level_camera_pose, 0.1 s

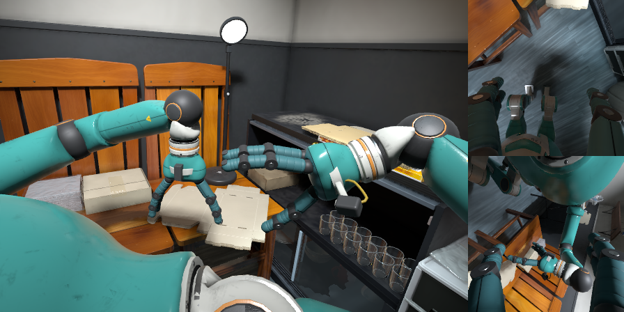R 40 198 341, -89 44 9, -45 -87 -21, 126, tips 0 -75 146, 12 74 147, -12 74 147. L -90 342 497, 0 100 0, 99 0 -17, 126, tips 0 75 145, 12 -74 147, -12 -74 147. Base. Camera 626, 2 37 93, 100 -5 0
R510550335411544509455413479126t500500500i500500500m500500500 L477585374500600500599500483126t500500500i500500500m500500500 B500500500

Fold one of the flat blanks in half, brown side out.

R509538342402510519484406470126
